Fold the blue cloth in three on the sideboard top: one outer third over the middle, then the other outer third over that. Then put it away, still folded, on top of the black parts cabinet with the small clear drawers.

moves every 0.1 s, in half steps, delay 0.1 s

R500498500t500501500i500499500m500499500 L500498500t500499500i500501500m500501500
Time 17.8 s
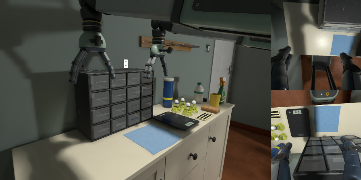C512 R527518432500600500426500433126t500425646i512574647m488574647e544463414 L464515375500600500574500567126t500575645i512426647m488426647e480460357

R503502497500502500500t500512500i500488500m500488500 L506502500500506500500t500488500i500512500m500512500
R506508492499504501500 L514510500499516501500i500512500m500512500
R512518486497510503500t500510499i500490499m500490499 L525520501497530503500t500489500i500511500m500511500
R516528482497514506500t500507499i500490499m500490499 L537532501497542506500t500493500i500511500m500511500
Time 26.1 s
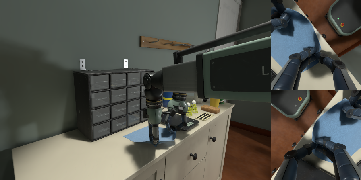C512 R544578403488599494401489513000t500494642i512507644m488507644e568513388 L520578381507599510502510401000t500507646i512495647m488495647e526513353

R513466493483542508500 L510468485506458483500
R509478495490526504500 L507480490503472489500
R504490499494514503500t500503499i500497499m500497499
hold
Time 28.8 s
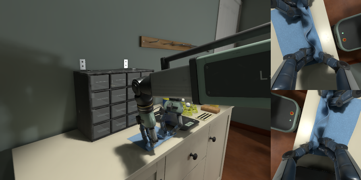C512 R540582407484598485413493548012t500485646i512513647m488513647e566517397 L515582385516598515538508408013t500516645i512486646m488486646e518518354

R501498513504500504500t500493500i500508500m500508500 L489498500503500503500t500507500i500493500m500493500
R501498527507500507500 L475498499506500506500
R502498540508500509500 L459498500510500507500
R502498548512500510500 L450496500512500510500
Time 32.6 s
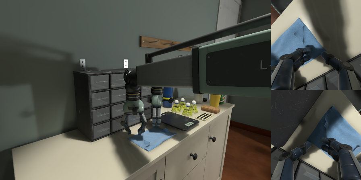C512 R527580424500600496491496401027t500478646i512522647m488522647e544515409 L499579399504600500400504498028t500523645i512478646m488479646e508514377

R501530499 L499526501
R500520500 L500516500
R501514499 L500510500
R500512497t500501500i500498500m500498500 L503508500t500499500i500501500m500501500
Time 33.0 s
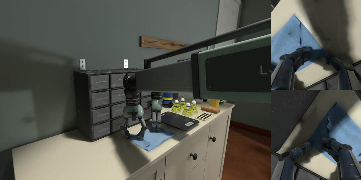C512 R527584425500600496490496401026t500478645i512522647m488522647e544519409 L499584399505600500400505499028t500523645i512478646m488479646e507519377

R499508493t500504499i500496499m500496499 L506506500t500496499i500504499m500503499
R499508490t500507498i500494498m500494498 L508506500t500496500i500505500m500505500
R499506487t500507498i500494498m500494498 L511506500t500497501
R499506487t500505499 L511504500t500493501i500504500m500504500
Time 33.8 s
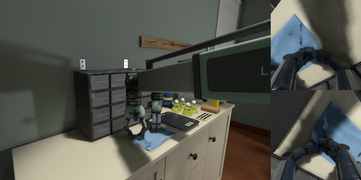C512 R526585423500600496490496401008t500488642i512513644m488513644e544519407 L501584399504600501400504499012t500515645i512486646m488486646e509519377

R499506487t500501501i500499501 L513506499t500496501i500505500m500505500
Rt500501501 L510506499t500496501i500506500m500506500
R499506493t500501501i500500501m500500501 Lt500496501i500505500m500505500
R499508496i500500501m500499501 Lt500496501i500505500m500505500
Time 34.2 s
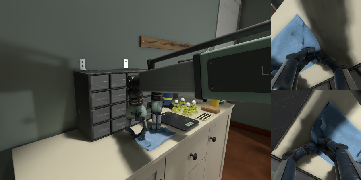C512 R526585421499600496491496401003t500491642i512510644m488511644e544519406 L502584399504600501400504499001t500509645i512491647m488491647e510519377

R500508497t500501501i500500501 L503508500t500496501i500506500m500506500
Ri500500501m500499501 Lt500501500m500506499
Rt500501500i500499500m500499500 Lt500497499i500503499m500504499
Rt500501500m500499500 Lt500493497i500506497m500506497
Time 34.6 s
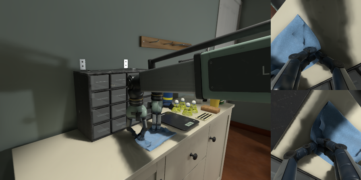C512 R526585421499600496491496401000t500493642i512508644m488509644e544520406 L503584399504600501400504499000t500507646i512494648m488494648e511519377

Rm500499500 L500508500t500489496i500508496m500508496
Lt500488495i500509496m500509496
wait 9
R506494494500496503500 L506496494503506500500
R510480490501488507500 L510482488507514502500
R519464485504476513500 L516468479513524505500
R525450479507464516500t500501500m500498500 L519454474517536506500
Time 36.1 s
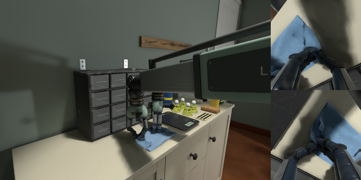C512 R527585420498600496492496400000t500493642i512508644m488508644e545519405 L503584399504600502400504501000t500506646i512494648m488494648e511518376

R529448475509452519500t500502500i500499500 L523452469521548508500
R529454472511442520500 L525458468522558509500
R526464475511446517500i500498500 L522468471520554509500
R520474481510456513500t500502499m500498499 L518476478515544507500
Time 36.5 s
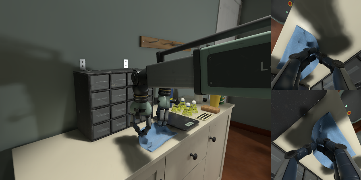C512 R530578417490599499515500401000t500493643i512508644m488508645e554513400 L506577395502599511403500524000t500506646i512494648m488494648e516513366

R513482488505472509500 L510484485508528506500
Ri500498500 L504492493
hold
R500498500
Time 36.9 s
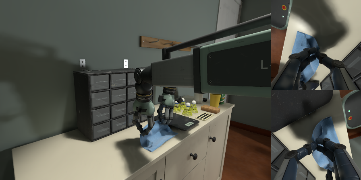C512 R533574414484599500534506406000t500493643i512507645m488508644e559510396 L508575392501599517409494542000t500506646i512494648m488494648e519511360

Rm500497500
Rt500503499
Ri500498499
hold
Ri500497499m500497499
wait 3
Rt500504499
L501498499
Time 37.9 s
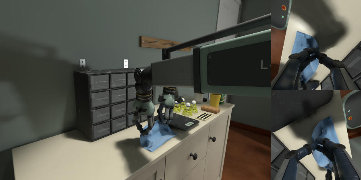C512 R533574415484599500534506406000t500493643i512507645m488507645e560510396 L508575392501599517410494542000t500505646i512494648m488494648e519511360

R507502493501498501500 L507502490501502501500
R516508482504494502500i500497499 L517506481501506501500
R525516474503492500500m500496498 L528516471499508499500
R528526468497492497500 L533524466494508494500
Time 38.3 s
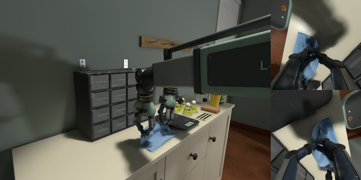C512 R533575414483599500535506407000t500494643i512507645m488508646e561511395 L509575391501599517410493543000t500505646i512494648m488494648e520511359

R526532472490494490500 L531532468489506488500
R520536478483496485500 L523536475485504484500
R515528486485498487500t500502499i500498499m500498499 L513528485486502485500t500493496i500507496m500507496
Rt500497501i500503501m500502501 Lt500501498i500500498m500500498
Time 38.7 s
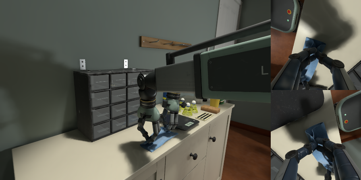C512 R538580409488599496539501408000t500494643i512507645m488508645e562514393 L514580386507599512412501547000t500505646i512494648m488494648e521514356

Rt500492502i500507501m500506501 Lt500508500i500493499m500493499
Rt500491502i500507501m500507501 Lt500510501i500492500m500491500
R499500499499500499500 Lt500509501i500492500m500491500
Li500496500m500496500
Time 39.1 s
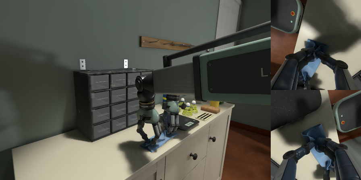C512 R539582408490599492539497408010t500486645i512513646m488513646e561516395 L515581385510599509412505547008t500513646i512488647m488488647e520516358

Rm500501500 Lt500501500
R501498499t500497500i500503500m500503500 Lt500502500i500498500m500498500
R510498499497500497500t500494500i500506500m500505500 L499500490496500498500t500505500i500494500m500495500
R524498499494500494500t500495500m500505500 L499498476493500496500i500495500m500495500
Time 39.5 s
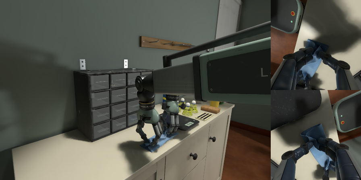C512 R539582408491599492539496408014t500484645i512515646m488515647e561516395 L515582385510599509412505547014t500516646i512485647m488485646e520516358

R538498500492500491500 L498498460490500493500
R550498500489500488500 L496498449488500490500
R551494499489506488500 L496496449488494490500
R544490500490516490500 L497492456488484490500
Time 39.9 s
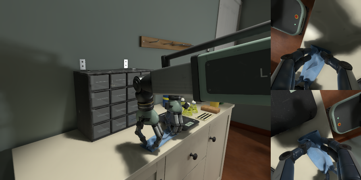C512 R544582408495599488538491408024t500479645i512520646m488520647e563516396 L515582379514599504412511546024t500521646i512480647m488480646e518516356

R527482499495536491500 L499482473490464495500
R507474499497556491500 L499472493492442500500
R490466501503578492500 L500464508493422504500
R479460501506596492500 L502460520493404507500
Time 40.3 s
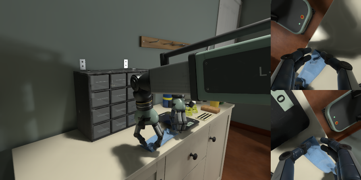C512 R549580408497599485524486404024t500479645i512520646m488520647e566515398 L514580375516599501406515532024t500521646i512480647m488480646e517515353

R473466501507606490500 L501466527491394508500
R467478501507612490500 L502480534490390510500
R465492500509606492500 L502492534491396508500
R466500502507596493500 L502500534493404510500
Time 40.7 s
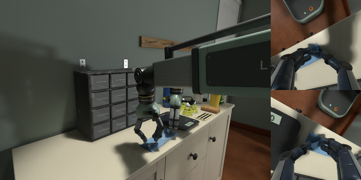C512 R545575408496599490472489405024t500479645i512520646m488520647e564510395 L514575379511599504403511480024t500521646i512480647m488480646e519510354

R473502501506578494500 L501502527496422507500
R479502501504558496500 L502502520497442506500
R489500500503538497500 L501502513497464503500
L500500506499480501500
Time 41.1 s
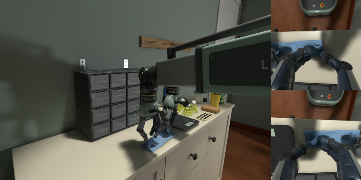C512 R540575409496600496430494428024t500479645i512520646m488520647e560510393 L515575384504600504423506437024t500521646i512480647m488480647e522510359

R497500500
L500498500
hold
hold
R501504501 L501504501
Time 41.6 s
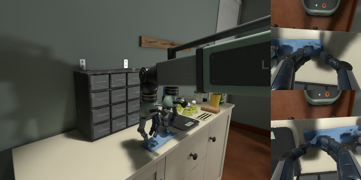C512 R540575409496600497426495433024t500479645i512520646m488520647e559510393 L514575384504600504426505432024t500521646i512480647m488480646e523511360

R506520506500496500500 L504520504500496500500
R507538510500492500500 L507536507500492500500
R508548512500490500500 L508546509
R507548510 L507544507500494500500
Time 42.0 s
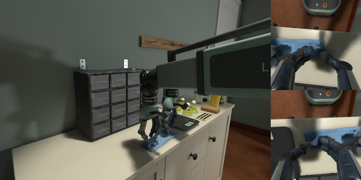C512 R540579410496600497428495431024t500479645i512520646m488520647e559512393 L515578385504600504428505431024t500521646i512480647m488480647e523512360

R504534507 L504532504
R503524503 L503520500
R500514500 L501510499
R499510499 Lt500498500i500501500m500501500
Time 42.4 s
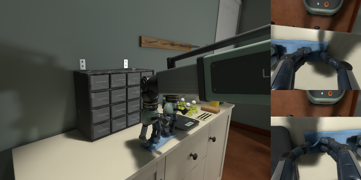C512 R541584411496600497429495429023t500480645i512520646m488520647e560518395 L516584386504600504429505429024t500521646i512480647m488480646e524517361

R497510497t500504499i500497499m500496499 L503502503t500494498i500504499m500504499
R494508494t500508498i500494498m500493498 L503502506t500490497i500507498m500507498
R493506493t500510497i500492498m500492497 L504502507t500489496i500509497m500508497
R493504493m500494498 L506502506m500507498
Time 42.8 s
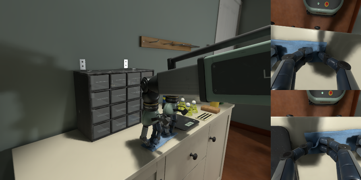C512 R541585410497600497429496429014t500485643i512516645m488516645e559518394 L516584386503600504429505429012t500514644i512485645m488485645e524518361

R493502493t500504499i500495499m500495499 L506502506t500495498i500505499m500505499
R493504493t500503500 L506504506
R493504493i500497500m500497500 L506504506t500498500i500503500m500503500
R493504493t500503500m500497500 L507502507t500498500
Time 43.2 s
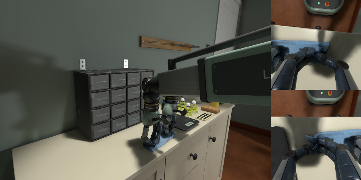C512 R540585409496600497429495429003t500491642i512511644m488511644e559519394 L517585387503600504429505429000t500508641i512491644m488490644e525518362

R493506493i500498500m500497500 L507502507t500497500i500502500m500502500
R493506493t500503500i500498500 L506504506i500502500m500502500
Ri500498500m500498500 L504506504m500502500
Rt500503499i500498500m500498500 Lt500497500i500502500m500503500
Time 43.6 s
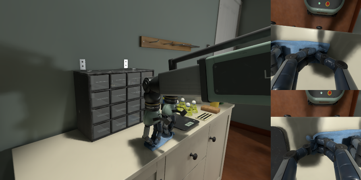C512 R539585409496600497429495429000t500492642i512509644m488508644e558519393 L518585388503600504429505429000t500507642i512493644m488492644e525519363

Rt500503499i500498500m500497500 Lt500496499i500502500
Li500503500m500503499
Rt500504499i500498500
Lt500495499m500503499
R499508499i500497500m500497499
Li500503499
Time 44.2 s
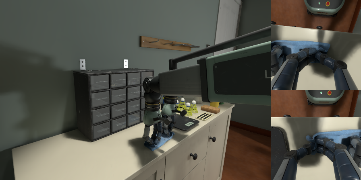C512 R539585408496600497429495429000t500493642i512508644m488508644e558519393 L518585388503600504429505429000t500506643i512494644m488493644e526519363

Lt500495498m500504499
Li500504499
R499508499
hold
R499504499 L501504501
R497494500 L499494501
R496480501 L497480503
R496458504t500505498i500497499 L496458504
R494438506m500496499 L494438506t500494498i500504499m500504499
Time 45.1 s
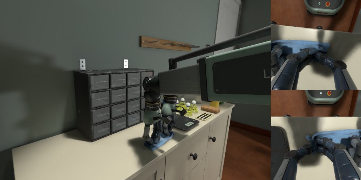C512 R538584408496600497429495429000t500493643i512508645m488507644e558518393 L518584388504600504429505429000t500506643i512494645m488493645e526518363

R494426508 L494426506
R494428508 L493426507
R496436507 L494438506i500505498m500505498
R496450504 L494452506t500494497
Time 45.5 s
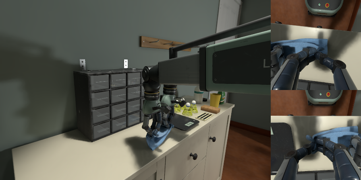C512 R537573410496600497429495429000t500493643i512508645m488507645e557510394 L517573389503600504429505429000t500505643i512494645m488493645e525510364

R497470503 L496470501
R499484501
hold
hold
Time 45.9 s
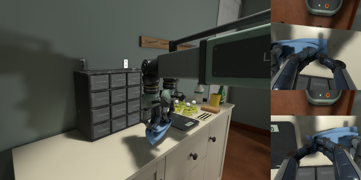C512 R537569410496600497429495429000t500493643i512508645m488507645e556505394 L516568390503600504429505429000t500505643i512494645m488493645e524505364

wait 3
R494484503501500501500 L494484503501500501500
R486464505503500503500 L486464505503500503500
R473432512507500507500 L473432512507500507500
R460402516510502510500 L460404516511502509500
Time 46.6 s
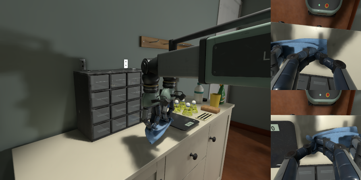C512 R536567411496600497429495429000t500493643i512508645m488507645e556504394 L516567390503600504429505430000t500505643i512494645m488493645e524504365

R453380520511502512500 L451382521514502512500
R447366523512502513500 L444370523514502512500
R446362524514502515500 L443362524514502515500
R444360523514502515500 L443360524514502515500
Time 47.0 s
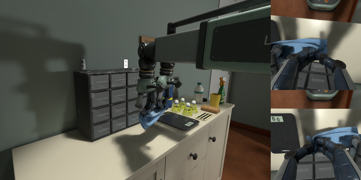C512 R531553413491600502429495430000t500493643i512508645m488507645e553491394 L510553393499600510429506430000t500505643i512494645m488493645e521491364

R444360523515502513500 L441360525514502515500
R444358523515502513500 L443360524514502515500
R443358524517502515500 L441360525515502513500
R444360525515502516500 L443360527517502515500
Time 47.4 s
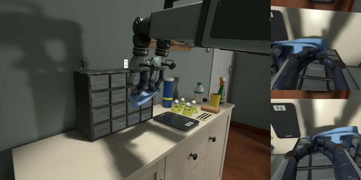C512 R521529417483598510429495430000t500493643i512508645m488507645e549474394 L500529397491598518427505432000t500505643i512494645m488493645e517474364

R447364528515502516500 L445362530517502515500
R452368534515502516500 L450368537515502516500
R454374541515502516500 L452374543515502516500
R452384548517502517500 L451386550515502516500
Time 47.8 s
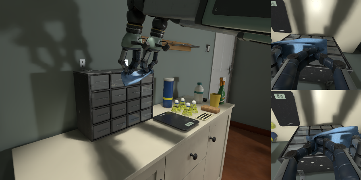C512 R512508422476595518428495430000t500493643i512508645m488507645e545457395 L491508402484595526426506433000t500505643i512494645m488493645e512457365

R446416559517502515500 L443418559517502515500
R439454569515502513500 L436454569515502513500
R436492572512502510500 L433492572514502512500
R437518568510502510500 L436516569510500510500
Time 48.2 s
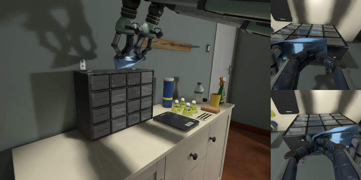C512 R504494431469591526428495431000t500493643i512508645m488507645e540447399 L483494411477591534425505434000t500505643i512494645m488493645e508447370

R449532557 L448532558507500507500
R459540544 L458540546
R469546535503500503500 L469546535
R474550528 L474550528
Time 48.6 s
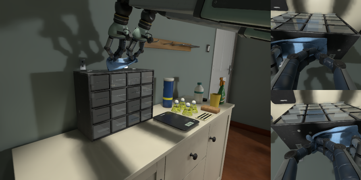C512 R495497440465589530428495431000t500493643i512508645m488507645e534451406 L474497421473589537425505435000t500505643i512494645m488493645e502451377

R478550523 L478548523501500501500
R481542521 L483544519
R488530514 L488530514
hold
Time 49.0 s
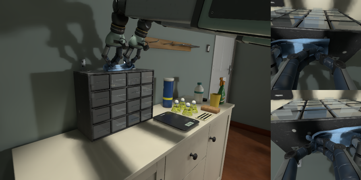C512 R491505445465589531428495431000t500493643i512508645m488507645e531457409 L470505425473589538425505435000t500505643i512494645m488493645e499457381

hold
hold
hold
R501498501 L497498497
R503498503t500499500i500502500m500501500 L496496496t500500499i500499499m500500499
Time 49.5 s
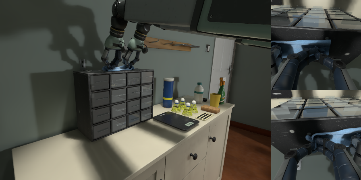C512 R491507446465588531428495431000t500493643i512508645m488507645e530459410 L469507426473588538425505435000t500505643i512494645m488493645e498459382

R507498504t500489502i500511501m500511501 L493496493t500512501i500489501m500489501
R508498506t500482503i500516502m500517502 L493496493t500520502i500482502m500482502
R508498506t500483503i500515502m500516502 L493496493i500483502
R508496506t500490501 L493496493t500511501
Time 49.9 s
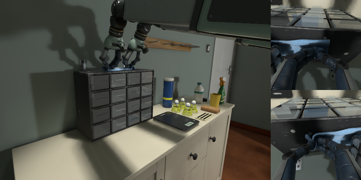C512 R491507446465588531428495431015t500484644i512516646m488515646e531459411 L468507425473588538424505435013t500515644i512486646m488485646e497459381

R508496506m500504500 L493496490m500496500
R510494505 L493494490
R510488502 L496488490
R513478499 L500478489
